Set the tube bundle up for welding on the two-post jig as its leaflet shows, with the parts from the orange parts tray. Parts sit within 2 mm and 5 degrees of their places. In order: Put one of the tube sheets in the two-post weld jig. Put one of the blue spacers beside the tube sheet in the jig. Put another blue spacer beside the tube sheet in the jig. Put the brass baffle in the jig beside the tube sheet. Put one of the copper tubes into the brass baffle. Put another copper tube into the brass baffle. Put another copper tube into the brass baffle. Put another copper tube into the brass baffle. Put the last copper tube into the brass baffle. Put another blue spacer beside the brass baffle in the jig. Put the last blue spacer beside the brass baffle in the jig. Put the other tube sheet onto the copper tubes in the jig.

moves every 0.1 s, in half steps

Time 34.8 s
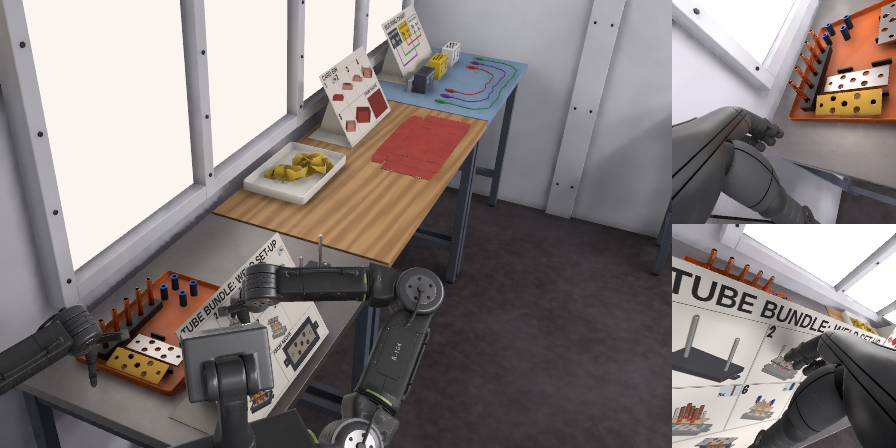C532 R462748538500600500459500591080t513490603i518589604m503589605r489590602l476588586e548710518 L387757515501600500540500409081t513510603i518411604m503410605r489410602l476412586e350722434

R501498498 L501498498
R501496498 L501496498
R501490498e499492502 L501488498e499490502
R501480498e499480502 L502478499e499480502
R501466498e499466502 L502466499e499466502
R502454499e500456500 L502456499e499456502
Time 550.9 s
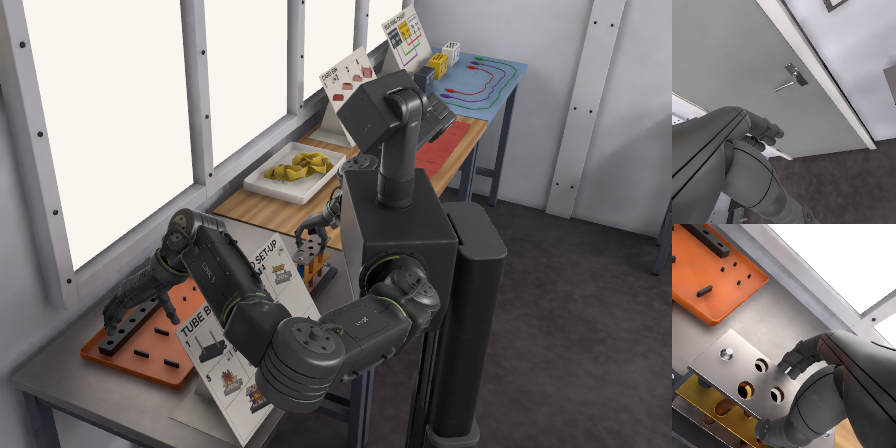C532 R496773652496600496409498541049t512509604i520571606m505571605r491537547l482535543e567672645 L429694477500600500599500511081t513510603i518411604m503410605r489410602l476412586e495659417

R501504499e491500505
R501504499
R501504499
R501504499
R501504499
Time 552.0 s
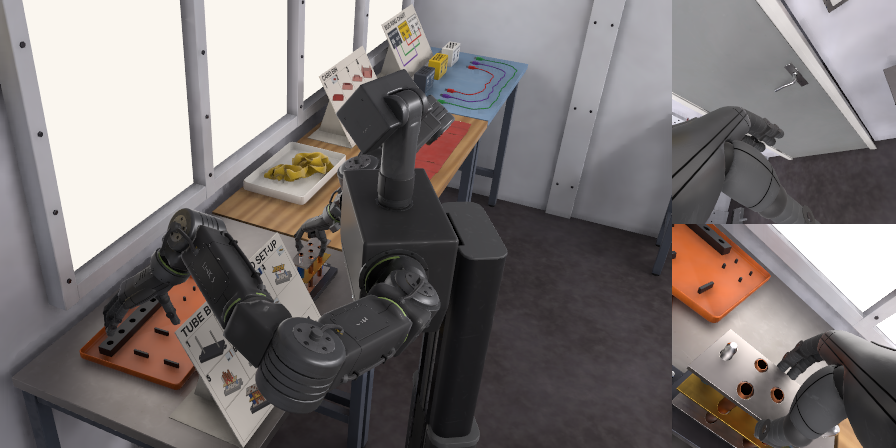C532 R496776652496600496409498541049t512509604i520571606m505571605r491537547l482535543e565674646 L429694477500600500599500511081t513510603i518411604m503410605r489410602l476412586e495659417

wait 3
R501498499t501516499m500492499
Rt501515499i499495500m500493499
R501500499
Rt501517498m500492499
Rt501519498i500493500m500491499
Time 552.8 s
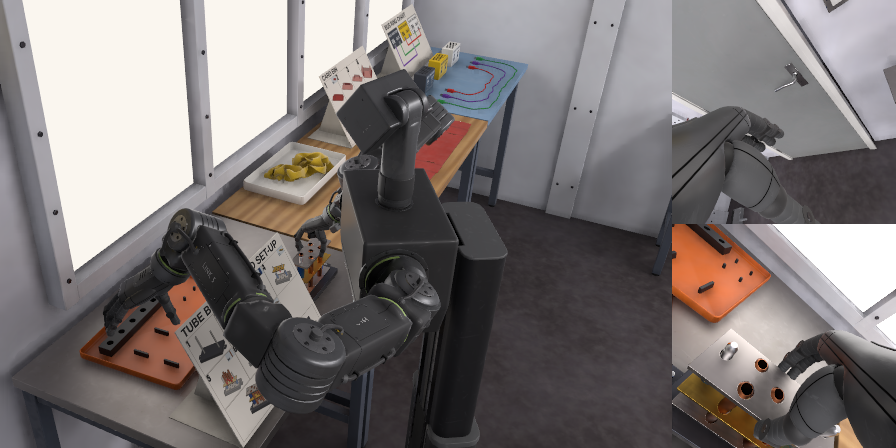C532 R496776652496600496409498541049t513509605i519571605m505571605r491537547l482535543e565675646 L429694477500600500599500511081t513510603i518411604m503410605r489410602l476412586e495659417

R501498499t501519497
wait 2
R501500499t501509499i500496500m500495499
Rt500499500i500499500m500499500
Rt500499500i500501500m500501500
Rt500499500i500502500m500502500
Rt500499500i500502500
hold
Rt500494500i500504500m500504500r500499501l500500501
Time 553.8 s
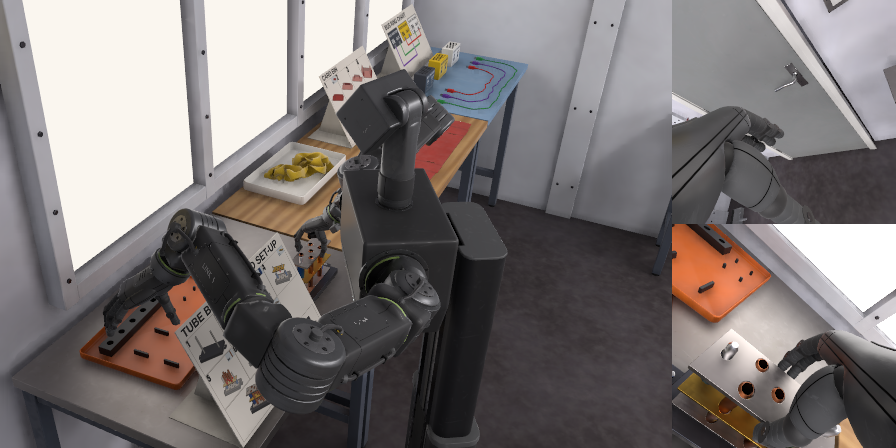C532 R496776652496600496409498541054t513507605i520574605m505573605r491537547l482535543e565675646 L429694477500600500599500511081t513510603i518411604m503410605r489410602l476412586e495659417

Rt500495500i500503500r500500503l500500502
Rr500499504l500499503
Rr501497504l501498505
Rt500497500i500503500m500503500r500498504
Rt500497500r500500503l500499502
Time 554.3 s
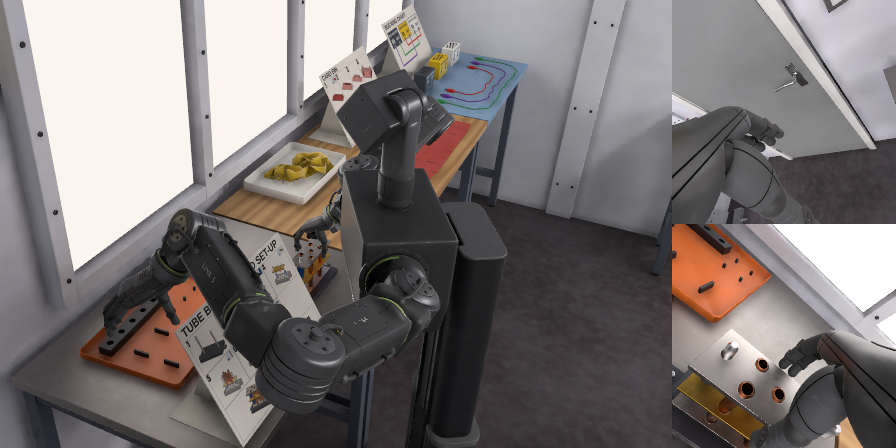C532 R496776652496600496409498541065t512501605i520578605m506578605r492534553l482533548e565675646 L429694477500600500599500511081t513510603i518411604m503410605r489410602l476412586e495659417

Rr500501503l500500501
Rr500500502l500500501
R501496499t500498500i500502500m500502500
R501488499
R501476499t500498500i500503500m500503500
R501464499
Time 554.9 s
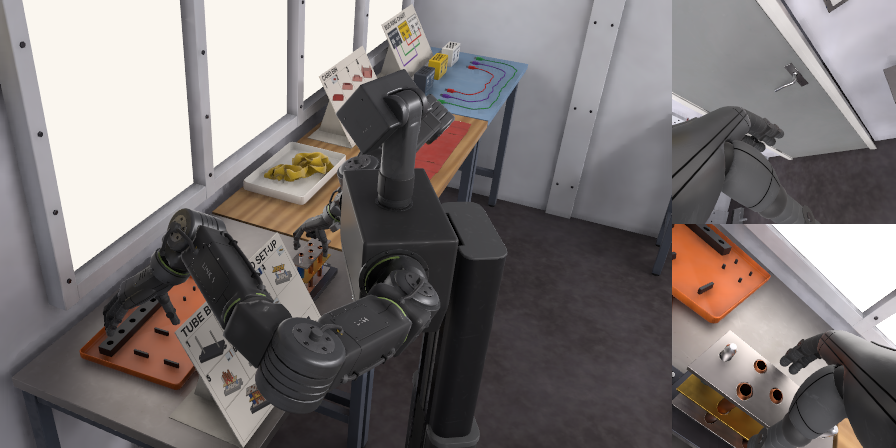C532 R496775652496600496409498541071t512497605i520581605m506581605r491534555l482533549e566673646 L429694477500600500599500511081t513510603i518411604m503410605r489410602l476412586e495659417

R499456499t500498500i500502500m500502500
R497454500
R491454503t500497500i500502500m500502500
R484458507
R476462509501498499500t500498500i500502500m500503500
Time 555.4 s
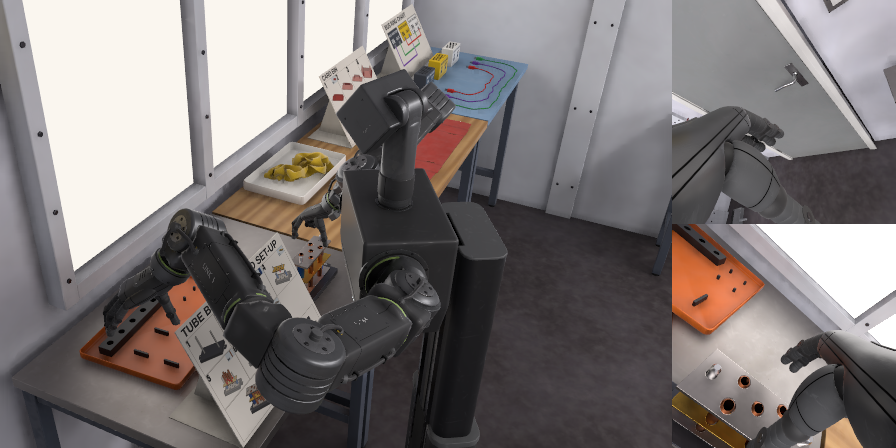C532 R495766653496600496409498541078t512494604i520585605m506584605r491534555l482533549e564665645 L429694477500600500599500511081t513510603i518411604m503410605r489410602l476412586e495659417

R470466512501496499500
R466468516503496497500t500498500i500502500m500503500
R464472517503496497500
R463474519506494497500t500498500i500502500m500502500
R464478520506494497500
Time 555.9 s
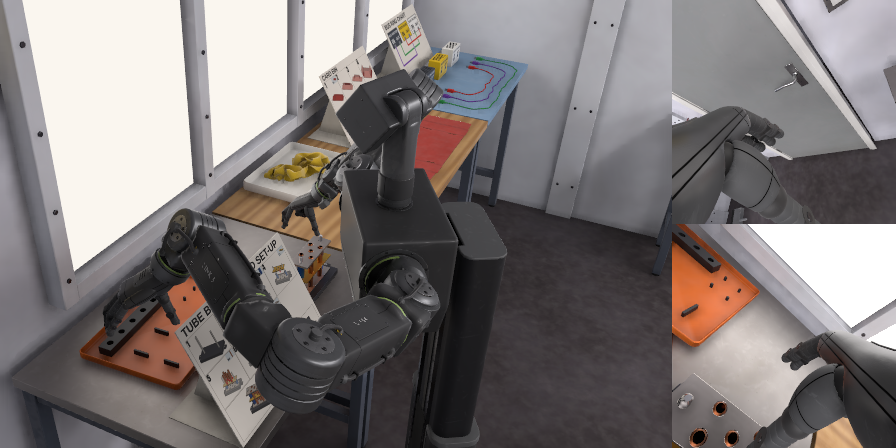C532 R489760656498600498408499539080t512492604i520587605m506587605r491534555l482533549e556658647 L429694477500600500599500511081t513510603i518411604m503410605r489410602l476412586e495659417

R467482518t500498499i500502499m500502500
R476486515
R484492509501498499500
hold
hold
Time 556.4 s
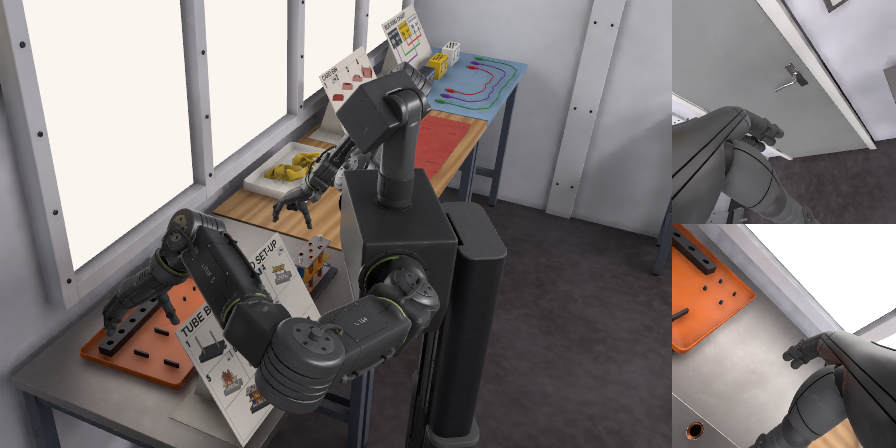C532 R483758659500600500407500537080t512490603i520589604m506589606r491534555l482533549e550655648 L429694477500600500599500511081t513510603i518411604m503410605r489410602l476412586e495659417

hold
hold
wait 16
R513496502500494500500
R525494506501488501500
R542492512501478501500
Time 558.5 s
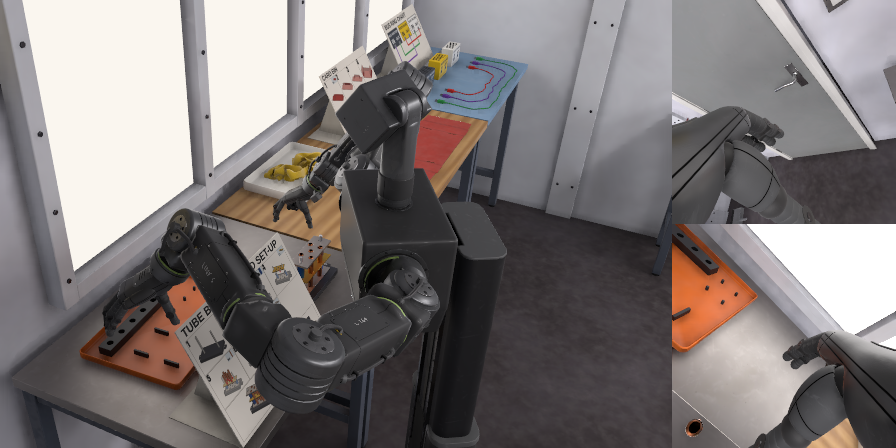C532 R484757660500600500406500534080t512490603i520589604m506589605r491534555l482533549e551655648 L429694477500600500599500511081t513510603i518411604m503410605r489410602l476412586e495659417

R558490517500472500500
R566490520500466500500
R569490520500464500500
R569490520500464500500
R569490520500464500500
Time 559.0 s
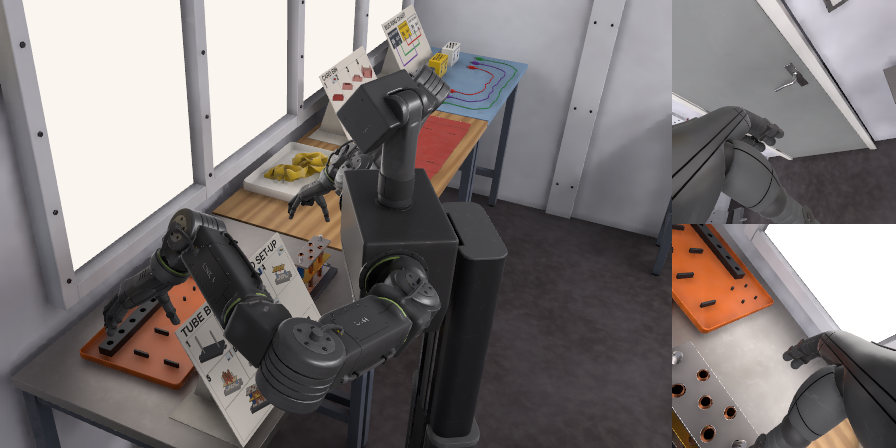C532 R495756664499600500401499513080t512490603i520589604m506589605r491534555l482533549e561655643 L429694477500600501599500511081t513510603i518411604m503410605r489410602l476412586e495659417

R570490522499464499500
R570490522499464499500
R570490522499464499500e533514480
R567490522500464500500
R555492517500470500500
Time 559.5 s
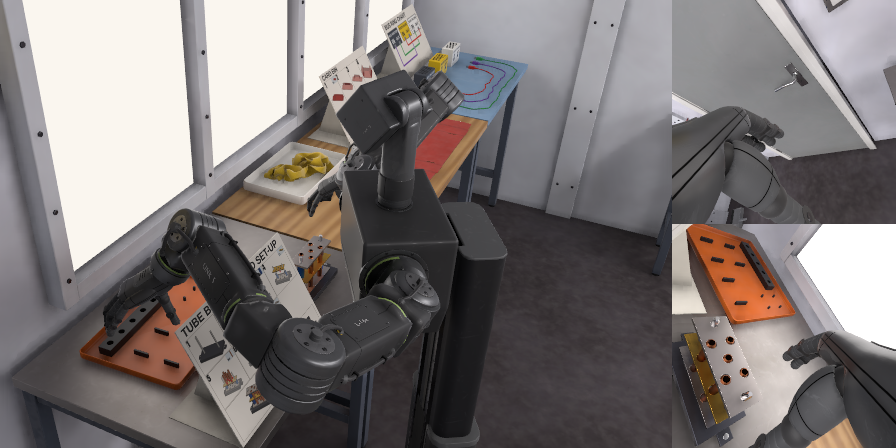C532 R509754668500600500401500488080t512490603i520589604m506589605r491534555l482533549e569657638 L429694477500600500599500511081t513510603i518411604m503410605r489410602l476412586e495660417

R539492512500480500500
hold
R510498502
R504498499500498500500
hold
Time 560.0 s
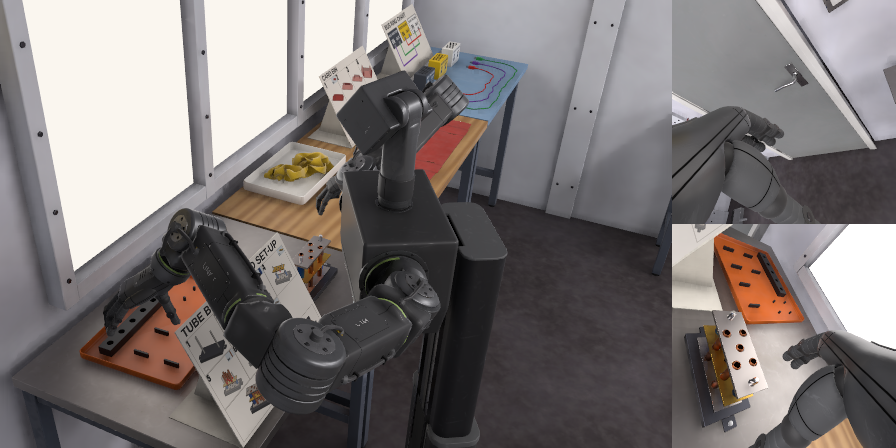C532 R513753670499600500402499479080t512490603i520589604m506589605r491534555l482533549e570658637 L429694477500600500599500511081t513510603i518411604m503410605r489410602l476412586e495660417

hold
hold
R501500499
hold
hold
